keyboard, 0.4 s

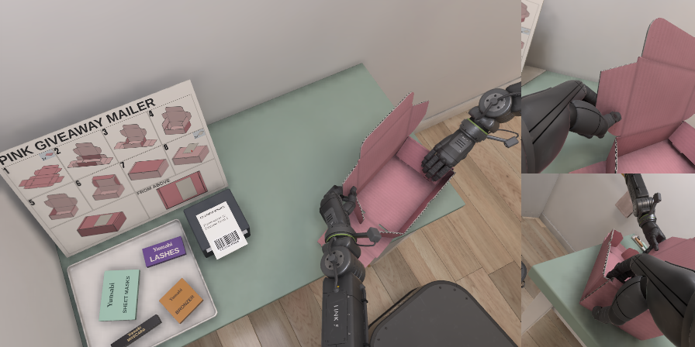R 442 923 422, -16 98 -13, -74 -21 -63, 33, tips 12 16 104, 18 62 105, 4 62 105, -10 63 103, -23 64 92. L 202 859 342, 60 50 63, 67 12 -73, 0, tips 23 -42 101, 19 -49 107, 4 -45 105, -10 -34 99, -23 -40 92. Base. Camera 1738, 0 91 41, 100 0 0

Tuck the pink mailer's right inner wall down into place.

R> d2 f1 w2 k1 q1 x7 thumb 0 5 0 index -1 -5 0 middle 0 1 0 little 0 -4 0 L> d1
